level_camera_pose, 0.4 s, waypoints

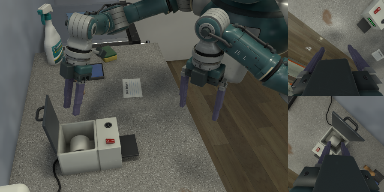R -200 533 613, -21 95 -22, -72 0 70, 33. L 141 491 561, 0 100 0, -83 0 56, 80. Camera 1647, 0 63 78, 100 0 0
R450633403479595478428500570033 L535623390500600500417500556080

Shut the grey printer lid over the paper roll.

R448627404483593467411500546022
